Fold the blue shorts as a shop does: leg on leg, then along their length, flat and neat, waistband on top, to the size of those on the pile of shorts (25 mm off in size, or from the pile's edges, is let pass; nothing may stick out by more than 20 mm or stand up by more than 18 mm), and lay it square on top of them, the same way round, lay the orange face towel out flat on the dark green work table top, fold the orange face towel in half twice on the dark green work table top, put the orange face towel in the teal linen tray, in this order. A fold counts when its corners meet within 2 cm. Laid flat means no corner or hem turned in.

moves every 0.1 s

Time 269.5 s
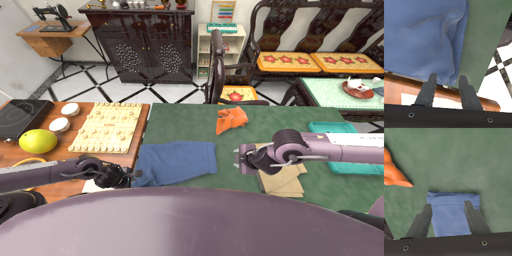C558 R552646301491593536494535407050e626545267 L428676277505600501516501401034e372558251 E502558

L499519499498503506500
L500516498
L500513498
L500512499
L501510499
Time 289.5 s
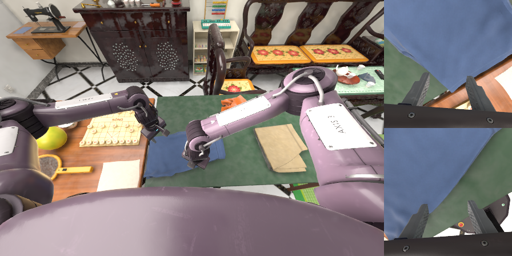C558 R503658299496599511588509454061e569554309 L458655333502600507433506426056e396563294 E502558

R487507498498490499500 L517509513499516501500
R487508498498490499505 L518509514499516501500
R486508498499491499500 L518509514499517501500
R486507498499491499500 L518509513499517501500
R487507498498490499500 L518509513500516501500
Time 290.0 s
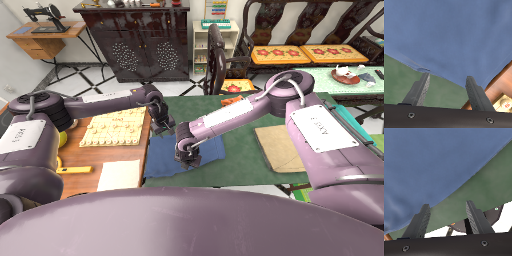C558 R495663299496600506595505470056e560557309 L467661341501600504413503450056e408566302 E502558

R487507499498490499500 L518509513500516501500
R487507499498491499500 L518508513499516501500
R487507498499491499500 L518508513499516500500
R487507498499491498500 L518509513499516500500
R487507498498490498500 L517510513499516501500
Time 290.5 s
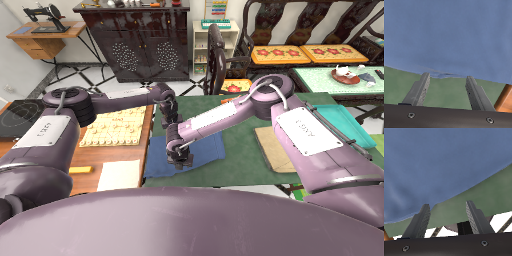C558 R488667298498600503599502486056e550559309 L476666348501600502403502476056e422567308 E502558

R488507498498491499500 L517509513500516501500
R490506498499493500500 L514507511500513501500
R493503498499494500500 L510504507500509501500
R497501499 L505502503
R499500499 L502500500500501500500
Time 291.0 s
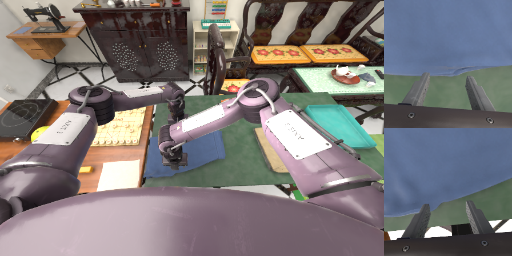C558 R483670298500600499600500501056e544561308 L483670355500600500400500500056e433568310 E502558

hold
hold
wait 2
L501498498
hold
hold
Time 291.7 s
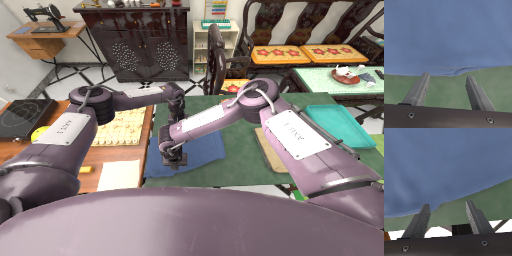C558 R483670298500600500600500500056e544561308 L483670354500600500400500500056e433568311 E502558

hold
R501505500 L500504498
R502511500501500500504 L500510498
R502517501e501519497 L500518498
R501522502e503526495 L500522498500500500505
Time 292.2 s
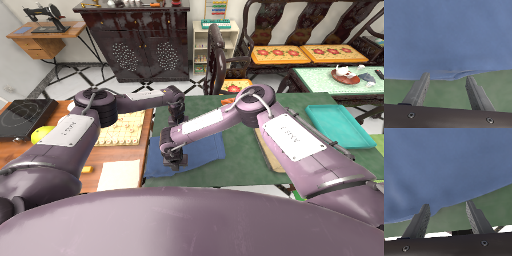C558 R483676299500600500600500500060e544565307 L483676354500600500400500500056e435570310 E502558

R501523501 L500522497
R501520500 L500520497
R500515499e498514495 L500516497501500500500
R500512499 L499512498
R501511499e501513496 L499510499501500500496
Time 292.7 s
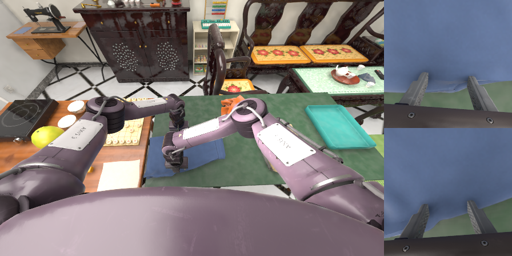C558 R483686299500600500600500500060e544574304 L482686354500600500400500500061e438576309 E502558

R501510499501500500503 L501510498
R502507499 L501507499500500500500
R501504500500500500497 L501505499
hold
R501501499
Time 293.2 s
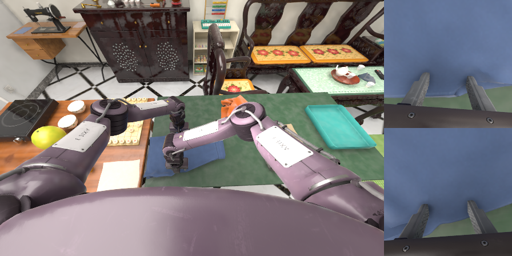C558 R483689299500600500600500500061e543577303 L482689354500600500400500500058e440578308 E502558

hold
hold
hold
hold
R501501499500500500496 L501501498500500500496
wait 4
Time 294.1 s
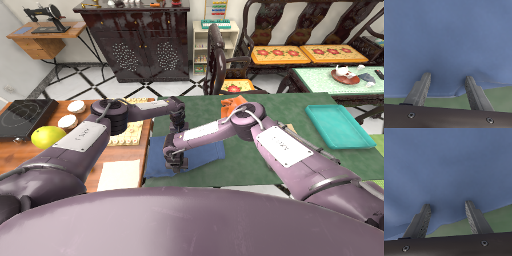C558 R483689300500600501600500500054e544577303 L483689354500600500400500500054e440578308 E502558

L500501499
R501501499500500499493 L500501499500500500493
hold
R501501499500500500500
hold
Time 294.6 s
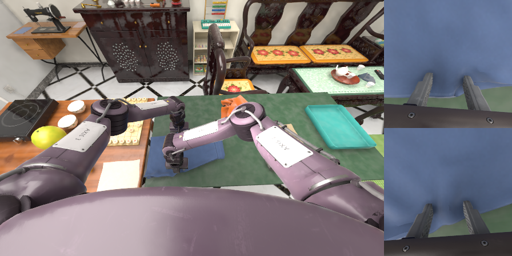C558 R483689300500600501600500500048e543577303 L483689354500600500400500500047e440578308 E502558

R502501499500500500495 L500501498500500500495
hold
hold
hold
R501501499500500500494 L499501498500499501493
hold
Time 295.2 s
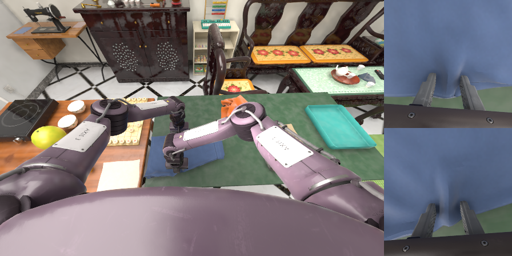C558 R483689300500600501600500500038e544577303 L483689354500600500400500499037e440578308 E502558

L500501498500500500500
hold
R501501499500500499494 L499501498500500500495
hold
hold
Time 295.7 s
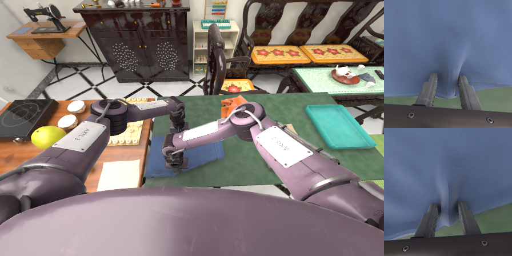C558 R483689300500600501600500500032e543577303 L483689354501600500400501500032e440578308 E502558

hold
R502501499500500500494 L499501499500500501493
hold
hold
hold
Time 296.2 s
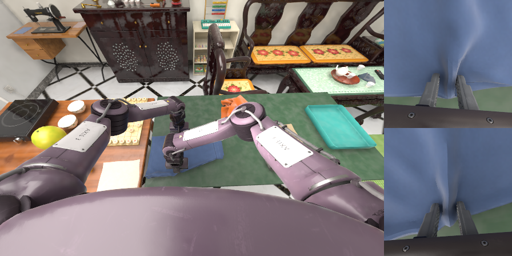C558 R483689300500600501600500500027e543577303 L483689354500600500400500500026e440578308 E502558

R501501499500500500494 L500501498500500500494
hold
hold
hold
R501501499500500500494 L499501498500500500494
hold
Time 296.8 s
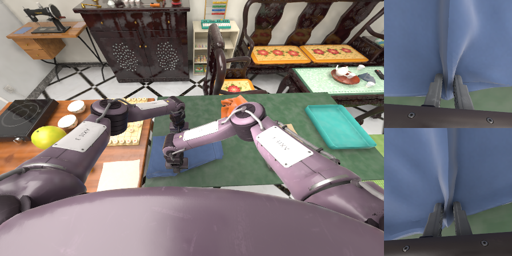C558 R483689300500600501600500500016e543577303 L483689354500600500400500500017e440578308 E502558

hold
hold
R502501499500500499494 L500501499500499501493
hold
R501501498500500500500
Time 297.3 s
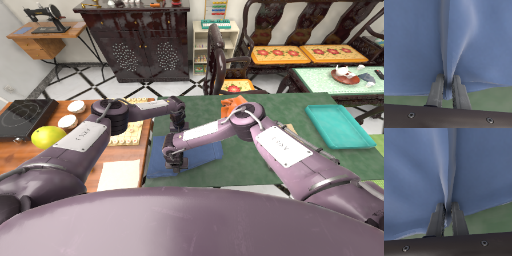C558 R483689300501600501600499500011e543577303 L483688354500600500400500499013e440578309 E502558

hold
R501501499500500500497 L499501498500500500494
hold
hold
hold
R501501499499500500495
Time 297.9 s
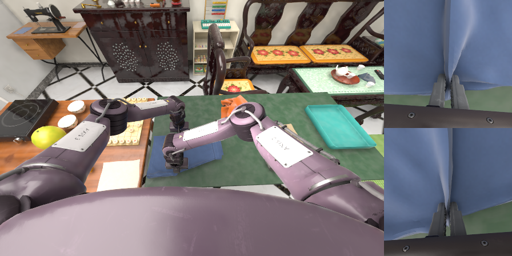C558 R483689300500600501600500500006e543577304 L483688354501600500400501499008e440578309 E502558

hold
R501501499500500500500
hold
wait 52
R501498499 L498500498
R501494499 L498495498500500501500
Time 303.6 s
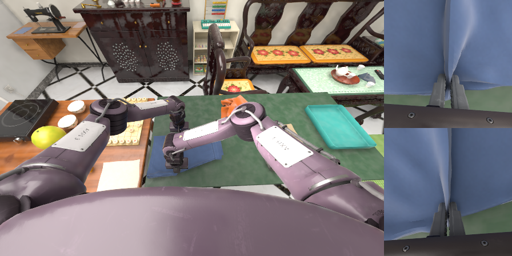C558 R483689300500600501600500500004e544577304 L483688354501600500400501499008e439578309 E502558

R500489499 L498491499
R500485498 L500486499
R500483498 L500483498
R501484498 L500484498
R501487498 L500487499
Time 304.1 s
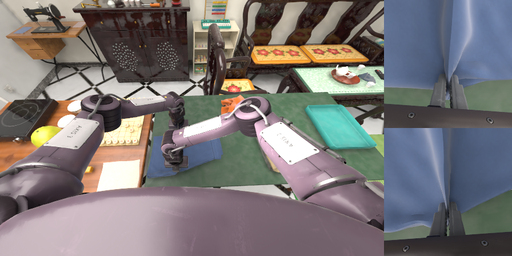C558 R483682299500600501600500500004e545573305 L482682353500600500400500499006e436574309 E502558

R500491499499500500500 L501491499
R501496499 L501495499
L500498499500500501490
hold
hold
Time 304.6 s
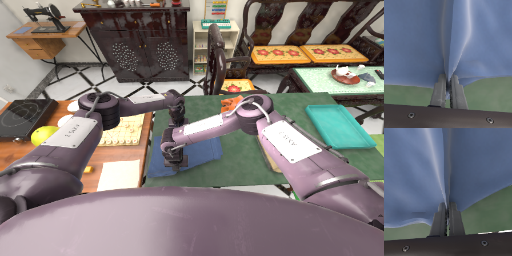C558 R483679299500600500600500500004e546572305 L483679353499600500400499499006e435573309 E502558

hold
hold
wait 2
R501499502 L501499501
R501500505 L501499504
R501500508500500501500 L501499507500500499500
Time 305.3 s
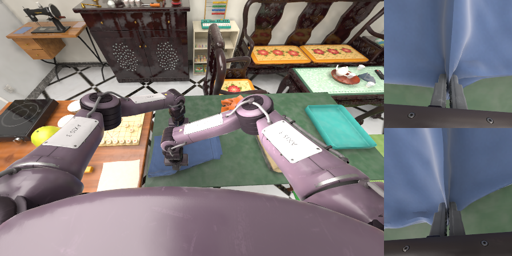C558 R483679301500600500600500500004e546572306 L483679355499600500400499499005e436573310 E502558

R501500509 L501499508
R501502509 L501500507
R501504506501500500500 L500503505
R501506502 L500506502
R501508499 L501508499
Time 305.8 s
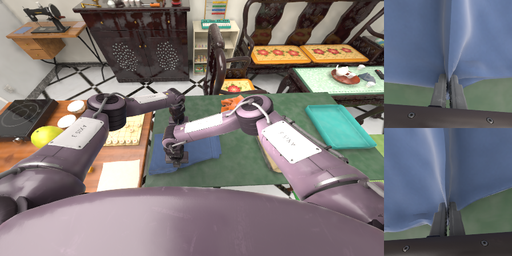C558 R483681304500600500600500500004e546572305 L483681358500600500400500499005e440574310 E502558

R501510498 L501509498
R500512498 L501509499
R500512498 L500509498
R501511498 L500509497
R501509498 L500508497
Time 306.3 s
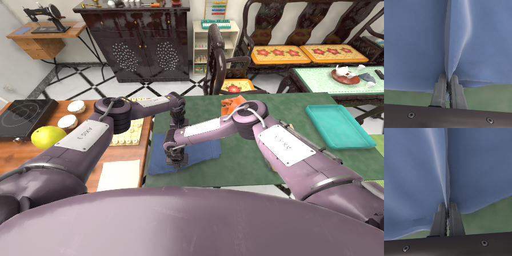C558 R483687304500600500600500500004e545576304 L483686358500600500400500499005e443577309 E502558

R501507499500500500515 L500507498500501500515
R500504499500500501505 L500505499500501500504
R500502499500500501511 L500503499501500500509
L500502499
hold
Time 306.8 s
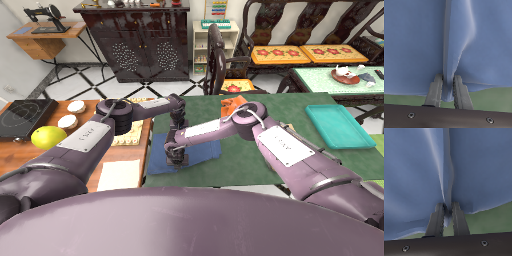C558 R483689304499600500600501501010e545577304 L483688358500600500400500500014e443578308 E502558

hold
hold
hold
R501501499500500500507 L500499499500500500507
hold
